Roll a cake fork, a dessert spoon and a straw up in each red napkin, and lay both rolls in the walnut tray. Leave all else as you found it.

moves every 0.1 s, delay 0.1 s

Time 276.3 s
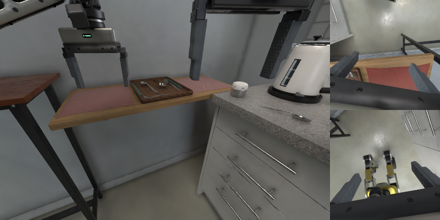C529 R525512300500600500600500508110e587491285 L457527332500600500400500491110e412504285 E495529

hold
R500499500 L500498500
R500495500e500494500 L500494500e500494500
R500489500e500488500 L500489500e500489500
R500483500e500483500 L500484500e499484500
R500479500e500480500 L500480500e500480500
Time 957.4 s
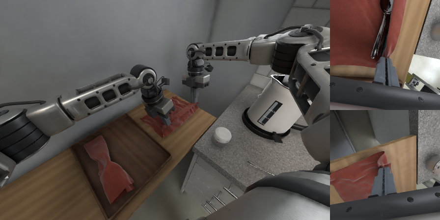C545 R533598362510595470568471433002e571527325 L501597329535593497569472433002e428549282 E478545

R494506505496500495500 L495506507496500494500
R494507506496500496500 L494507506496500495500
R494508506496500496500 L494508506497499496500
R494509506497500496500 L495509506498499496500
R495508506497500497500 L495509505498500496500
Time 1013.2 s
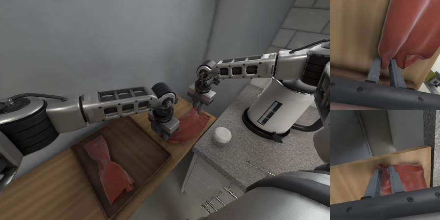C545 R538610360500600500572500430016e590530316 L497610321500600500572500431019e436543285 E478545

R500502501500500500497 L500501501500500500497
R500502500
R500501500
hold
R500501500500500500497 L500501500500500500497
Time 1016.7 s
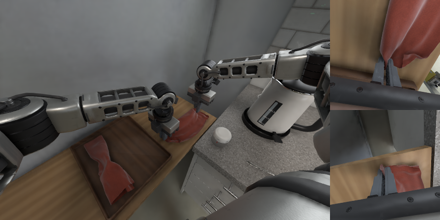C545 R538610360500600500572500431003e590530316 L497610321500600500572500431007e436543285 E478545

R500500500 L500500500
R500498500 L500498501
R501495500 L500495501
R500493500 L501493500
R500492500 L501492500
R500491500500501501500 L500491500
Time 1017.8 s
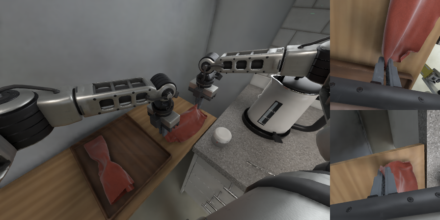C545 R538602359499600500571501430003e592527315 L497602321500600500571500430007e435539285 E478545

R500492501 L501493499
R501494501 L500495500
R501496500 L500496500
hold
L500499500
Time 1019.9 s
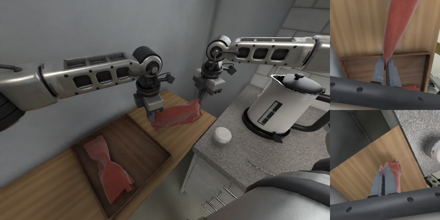C545 R536587349495600503541505409003e599524309 L484588327494600503541505409007e428530284 E478545

R497499488502510502500 L489500507502510501500
R496498488502510501500 L490499508502510501500
R496499487501510501500e504497496 L490498508502510502500
R495500486501510502500 L490499507501510502500
R494500486502511502500 L490499507501510501500
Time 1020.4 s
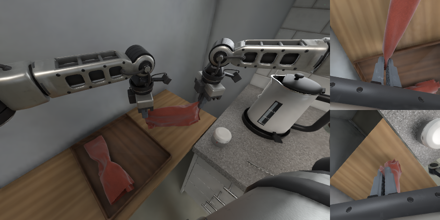C545 R534587342493599508523509403003e602524306 L478588331493599508523509403007e425529283 E478545

R493500487502511501500 L491499508502510501500
R493500487501510501500 L491499509502510501500
R493500487501510501500 L491500508502510501500
R493500487502510501500 L492500507502510501500
R492500486502510501500 L493499506502511501500
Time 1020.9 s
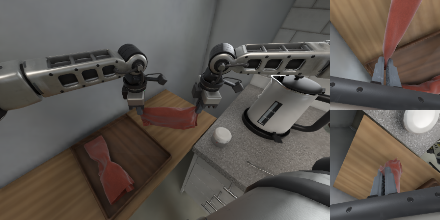C545 R530587335493599513503513401003e602525306 L473587336493599512504513401007e422529282 E478545

R492500486502510501500 L492499506502510501500
R492500486502510501500 L492500506502510501500
R491500486502510501500 L493500506502510501500
R491500486501511500500 L494500506502510501500
R491500486501511500500 L494499506502510500500
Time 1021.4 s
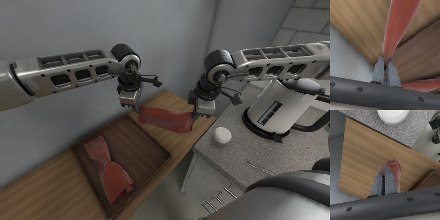C545 R525587328494598517484516403003e599524309 L469587339494598517484516403007e419529281 E478545

R490500486502510501500 L494499506502510500500
R489500487502510501500e486494510 L495500506502510500500
R489500487502510500500e483492512 L496501506502510500500
R487500487502510500500 L495501506502510500500
R487500486502510500500 L496501507502510500500
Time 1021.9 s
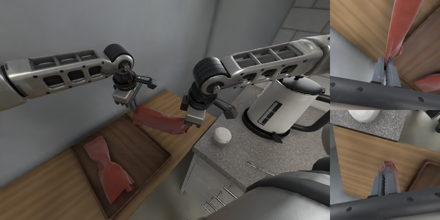C545 R519587320498597522466520408003e591521315 L466587342498598522466520408007e416529280 E478545

R488500486502510500500 L497500507502510500500
R488500487502510500500 L497500506502510500500
R488500488502511500500 L497500505503510500500
R488501487502511500500 L497501504503510500500
R488501487502510500500 L498501504502510500500
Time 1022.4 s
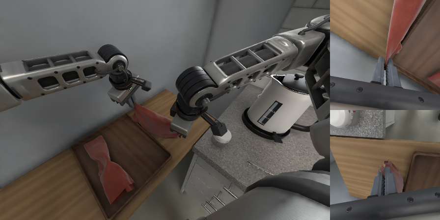C545 R513588313503597526448524418003e578520322 L465587346502597526449524417006e414530279 E478545

R487500488502510500500 L499500504502510500500
R488500489501509500500 L500500503502509499500
R489500490501508500500 L500501503501508499500
R492500493501506499500e479496504 L500502502501506500500
R494500496501504499500 L500501502501504500500
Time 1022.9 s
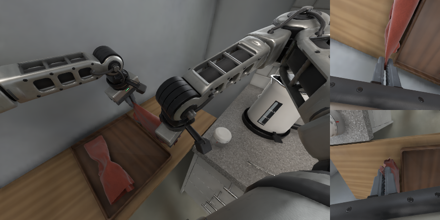C545 R507587307507596528436526427003e564518326 L465588347507596528436526427006e412531278 E478545

R497500498501502500500
hold
hold
hold
R500501501499501501500 L500501500500500501500
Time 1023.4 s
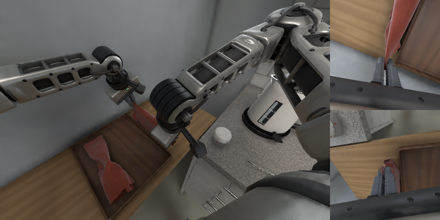C545 R506587307508595529435527429003e562518326 L464588348508596528435526428006e412531278 E478545

R499503501498501501500 L500503500499500502500
R498505501498500502500 L499504500498500503500
R497506500497500503500 L498505500498500504500
R497505499496500504500 L497506499498500505500
R496505498496500504500 L496506499497500505500
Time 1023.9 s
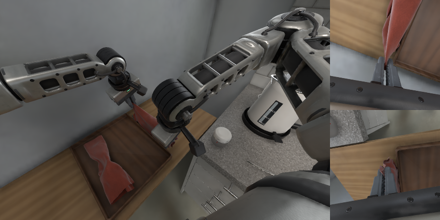C545 R505590307504597524434520428003e565520326 L464590347502597525434520428006e415531280 E478545

R495505498496500504500 L495505498497499505500
R494505497496500504500 L493505497497499505500
R493504495496500504500 L493505494497500505500
R491504492496500504500 L492505492497500504500
R491503491497500504500 L491504492497500504500
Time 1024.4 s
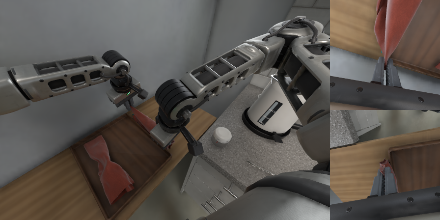C545 R501592305497599516433510427003e567524326 L460593345493598520433510427006e416531280 E478545

R491503490497500503500 L491504492497500503500
R492504490497500503500 L492503491498500503500
R492504491 L492503491498500502500
R492503492498500502500 L492503491498500502500
R492502492 L492503491498500501500
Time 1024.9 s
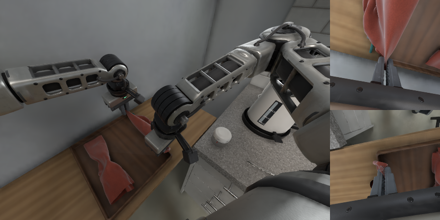C545 R497594300492599512433503426003e563526327 L455595340488598515432503426006e414531279 E478545

R492502491499500501500 L492504492498500501500
R492503491499500501500 L492504492
R492504492e488499502 L492504491499500501500
R492504492499500501500e487500501 L492504491
R492504493 L492503492
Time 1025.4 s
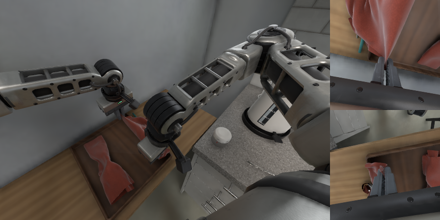C545 R492596295491599510432501426003e557527328 L451597336487598513432501426006e409531277 E478545

R492504493 L492502492
R491503493 L492501492
R491503492 L492502492
R492502493 L491502493
R494502494 L492502493
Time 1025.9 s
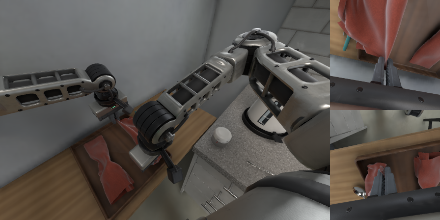C545 R488598291490599510433501426003e549529328 L447598331487598513432501426006e404531273 E478545

R495501495 L494501494
R497501496 L496501496
hold
R500500499
L500500500
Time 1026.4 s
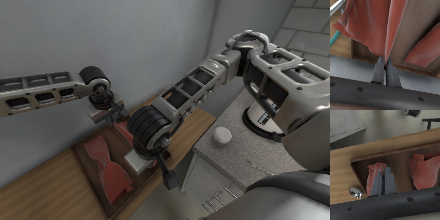C545 R486598289490599510432501426003e547529328 L445598329487598513432501426006e402531272 E478545

hold
hold
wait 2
R499503500500501500500 L500503500
R498506499 L500506499
R498509498500501500500 L500509498500501501500
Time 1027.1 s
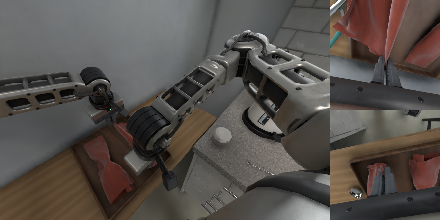C545 R486600289490599510432501427003e546530328 L445600329487598513432501426006e402532272 E478545

R497511497 L500511498500502501500
R497512497500502501500 L500513498
R497513498 L499513497500501500500
R498510499 L499510497500501500500
R498507499500501500523 L499507498500501500520
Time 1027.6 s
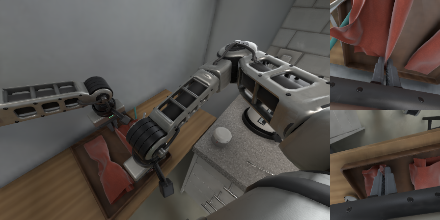C545 R484606288490599510430500428003e543535328 L445606328486598514431500428006e402535272 E478545

L500504499
R500501500
L500500500
hold
hold
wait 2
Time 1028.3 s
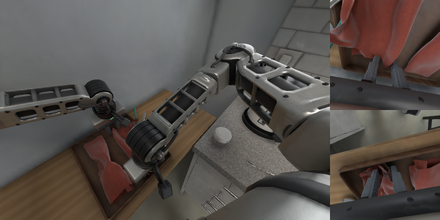C545 R484607288490599510430500429026e543536328 L444607328486598514430500428026e402535271 E478545

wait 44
R500499500 L500499500
R500495500 L500494500
R500490500 L500487500
R501484500 L500479499
R501480500 L499474498
R501476502e504482500 L496474492499500500500e497493498
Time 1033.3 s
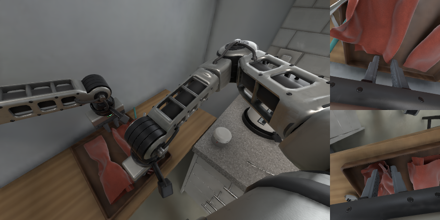C545 R485601288490599510430500429026e544532328 L444600327486598514430500428026e400531271 E478545

R501474506501500501500e508480500 L492476485498500499500e487485489
R502474513502500502500e515481500 L486479476498500498500e480484481
R503476519503500503500 L482481469498500498500
R502482521503500503500 L482489467497500497500
R500489521503500503500 L483496467497500497500
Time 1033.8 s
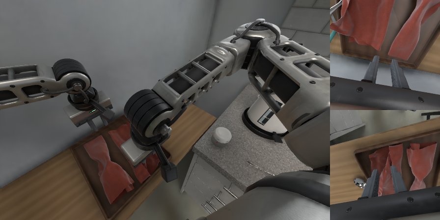C545 R485588294486598514430500429026e552523328 L438588316489599511430500429026e389525260 E478545

R497495523503500503500 L484500467497500497500
R494498524503500503500 L486501467497500498500
R492499525503500503500 L486502467497500498500
R490499527503500503500 L485502467497500497500
R487500528503500503500 L485502466497500497500
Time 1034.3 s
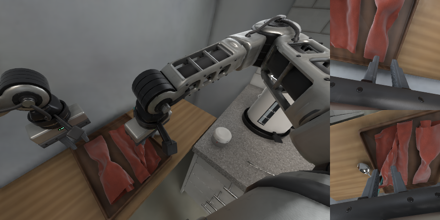C545 R483586307481596519430500429026e558523327 L429588297494600506430500429026e379526243 E478545

R486501527503500503500 L486503466496500497500
R486501527503500502500e499499501 L488504468496500498500
R487500526503500502500 L490504472497500498500
R489499520502500502500 L492504478
R492499513 L494504485499500499500
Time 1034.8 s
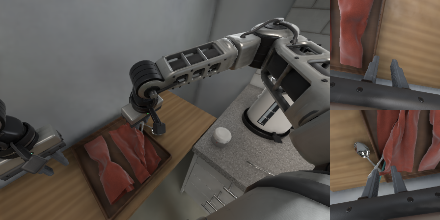C545 R476586322477594524430500429026e557524328 L423590281499600501430500429026e373528227 E478545

R496499507501500501500 L497502493
hold
R500500500 L500500500
hold
hold
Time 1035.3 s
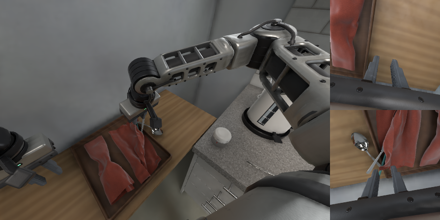C545 R474586324475594524430500429026e557524328 L422591278499600501430500429026e373529225 E478545

R500500501500502500500
R501500502499505499500
R501500504499508499500
R501500505499511499500
R501500506498513499500
R501501507498514499500
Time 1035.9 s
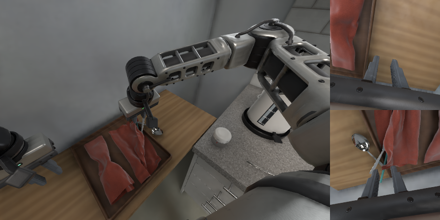C545 R474586326480595526420500439026e554524328 L422591278499600500430500429026e373529225 E478545

R501502507498515499500
R501503507498515498500
R500503508498514498500
R500503508498514499503
R501504509497515499500
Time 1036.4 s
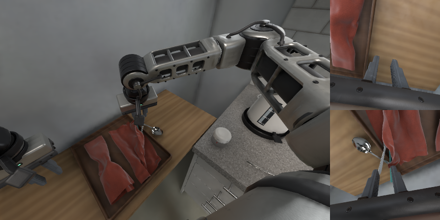C545 R475587330490596526407500463027e550525328 L422591278499600501430500429026e373529225 E478545

R501506510497515500494e495501500
R500509510498515500500
R500511510498514499500
R500512509498513499500
R501511508498512500500
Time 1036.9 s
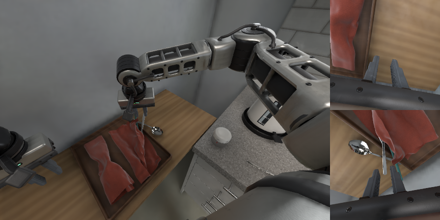C545 R475591336498597523400500490023e547528328 L422591278499600501430500429026e373529225 E478545

R501509506498509500500
R500506504499506500500
R500503501500503500500
R500501500
hold
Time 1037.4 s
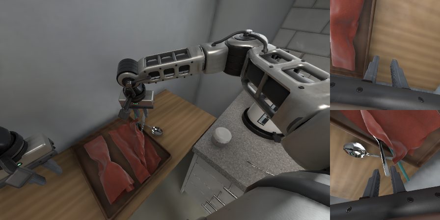C545 R475595338501598521400500503023e546529328 L422591278499600501430500429026e373529225 E478545

hold
R500503500
R500506501
R500511503
R500514504
R500516503
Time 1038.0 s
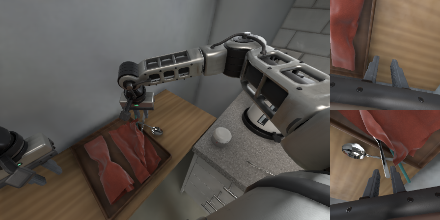C545 R475599339501598521400500503023e545532328 L422591278499600501430500429026e373529225 E478545

R501516502
R500512502
R500508501
R500504500
hold
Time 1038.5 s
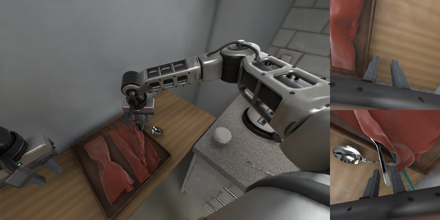C545 R475605340501598521400500503023e545535328 L422591278499600501430500429026e373529225 E478545

hold
R500500500500500500477
hold
hold
hold
hold
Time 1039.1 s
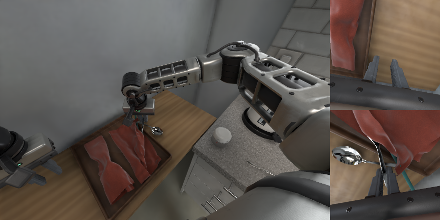C545 R475605340501598521400500503009e545535328 L422591278499600501430500429026e373529225 E478545

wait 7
R499498504
R499497508
R499494514500500501500
R501491518
R504487521497496500500
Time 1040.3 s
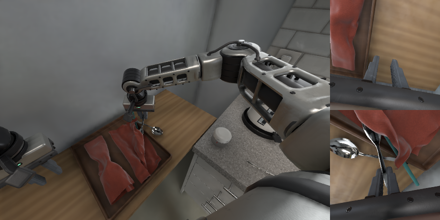C545 R475603345500598521400500503009e545534328 L422591278499600501430500429026e373529225 E478545

R506486522495491500500
R508489519494488500500
R510494515495487499500
R511497510497487499500
R511499506497486499500
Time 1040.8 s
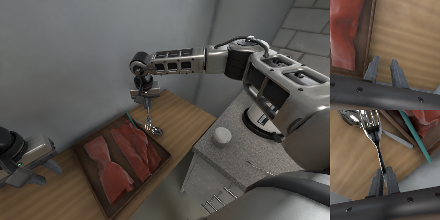C545 R480598354498599512402500482009e549532328 L422591278499600501430500429026e373529225 E478545

R511500504497486499500
R511500502497487499500
R511500501497487499500
R512501501497487499500
R512501501497487499500
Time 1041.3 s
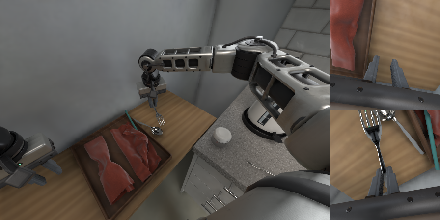C545 R486598356497600506410500457009e554533328 L422591278499600501430500429026e373529225 E478545

R513501501497486499500
R514503500498486499500
R515505499498487499500
R515509499498488498500
R514512499498489498500
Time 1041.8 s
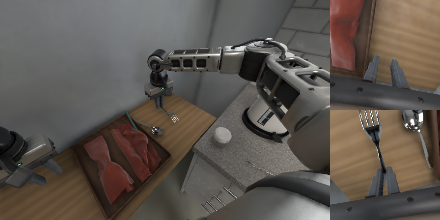C545 R493600356499600501423500436009e560534328 L422591278499600501430500429026e373529225 E478545

R511511498499491499500
R508507498500494500500
R505503499
hold
hold
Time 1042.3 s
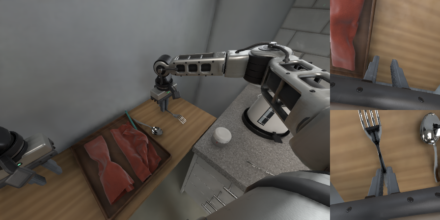C545 R497604355499600500430500429009e563535327 L422591278499600501430500429026e373529225 E478545

R499504500499500499500
R499508500
R500510500
R500509501
R500509501
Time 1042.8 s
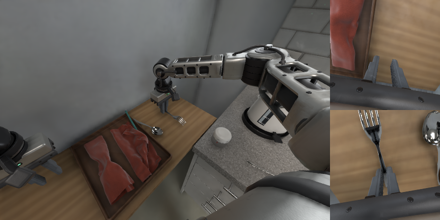C545 R497608355500600499430500429009e561537327 L422591278499600501430500429026e373529225 E478545

R500509500
hold
hold
hold
R500500501500500500515
hold
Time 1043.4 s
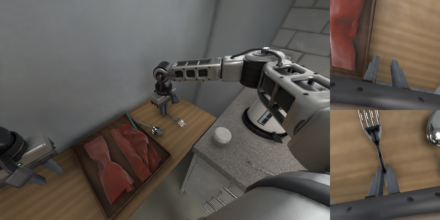C545 R497610355500600499430500429009e561538327 L422591278499600501430500429026e373529225 E478545

hold
hold
hold
hold
R501497500e502493500
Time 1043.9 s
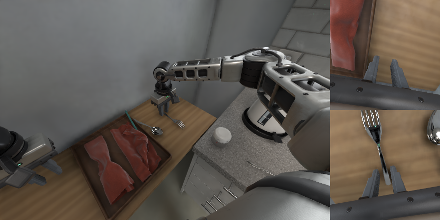C545 R497610356500600499430500429024e561538327 L422591278499600501430500429026e373529225 E478545

R501490500501499500500e503492500
R500482500502500501500e505490500
R500477499502500502500e509488499
R496475497503502503500e508489499
R491476496505507504500
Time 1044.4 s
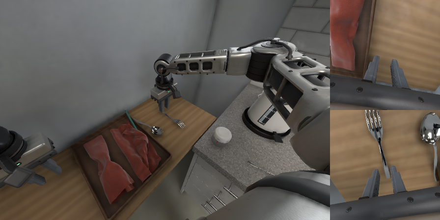C545 R497600355497600503429500429024e564532327 L422590278499600500430500429026e373528225 E478545

R485480495506511505500
R479484492506512505500
R474487491506512505500
R473491490506512505500
R472495489506512504503
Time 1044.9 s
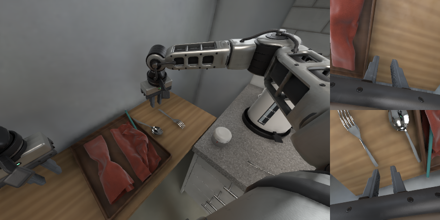C545 R485592351490598516415501447024e561529328 L422590278499600500430500429026e373528225 E478545

R470497490507513503500
R468500490506512503495
R469503490506511503500
R474504492505509502500
R481504494503507502500
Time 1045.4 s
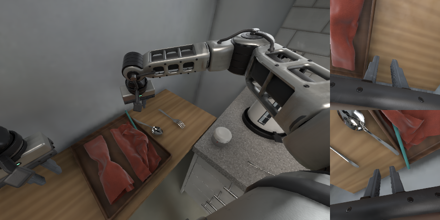C545 R469592345490595529406501466021e546529328 L422590278499600500430500429026e373528225 E478545

R489503497502504501500
R496501499
R499500500500500500500
hold
hold
R498500499501498501500
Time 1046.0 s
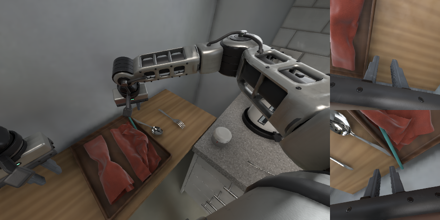C545 R466592345490595531405501469021e543530328 L422590278499600501430500429026e373528225 E478545

R495500499502496501500
R493502499504494502500
R491504500505492503504
R488507501506490503500
R486510501506489503497
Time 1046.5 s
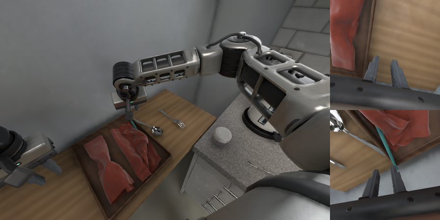C545 R462594345482591537409500458025e542531328 L422590278499600501430500429026e373528225 E478545

R486513501506489503500
R487515502506491503500
R490514502504494503500
R493513501502497502500
R497508501
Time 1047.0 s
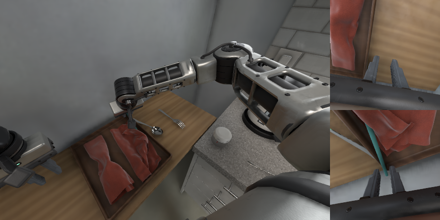C545 R456602345473587541416500445022e540536328 L422590278499600501430500429026e373528225 E478545

hold
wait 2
R501501501
R501503501
R501503500
hold
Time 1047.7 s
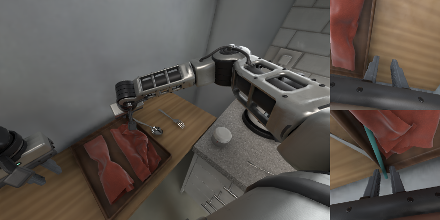C545 R456603346472587541416499445022e540537328 L422590278499600501430500429026e373528225 E478545

R499500498
R497500497e497496500
R496500496 Le500496500
R496500496501499500500
R496500496
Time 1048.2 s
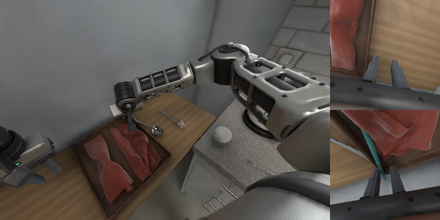C545 R455603344472587541417500445022e539536327 L422590278499600501430500429026e373527225 E478545

R496500496500500500500
R496500497
R496500497
R496500497
R496501496
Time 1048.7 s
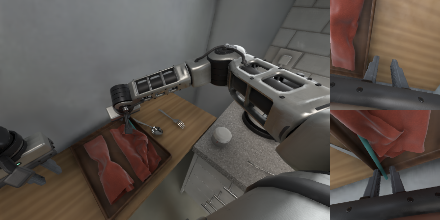C545 R452603342472587542417500445022e536536327 L422590278499600501430500429026e373528225 E478545

R497502496
R498503498
R500504500
R501504500
R501503501
